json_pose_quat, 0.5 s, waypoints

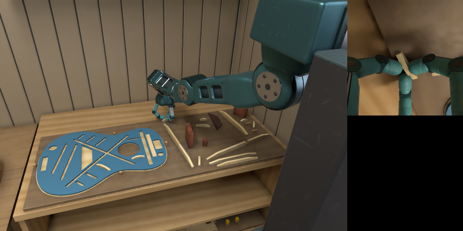R 674 105 15, 0 0 -100, -69 73 0, 11, tips 0 -14 136, 12 7 136, -12 7 136. Base. Camera -330 361 665, 82 -24 -52, -28 -96 0
{"arm": {"position": [0.674, 0.105, 0.015], "rotation": [0.001, 0.371, -0.929, -0.001], "gripper": 0.011, "thumb": [0.000, -0.014, 0.136], "index": [0.012, 0.007, 0.136], "middle": [-0.012, 0.007, 0.136]}, "base": [0.000, 0.000, 0.000]}

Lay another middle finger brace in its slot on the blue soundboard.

{"arm": {"position": [0.674, 0.105, 0.040], "gripper": 0.000, "thumb": [0.000, -0.011, 0.134], "index": [0.005, 0.002, 0.131], "middle": [-0.006, 0.003, 0.131]}}
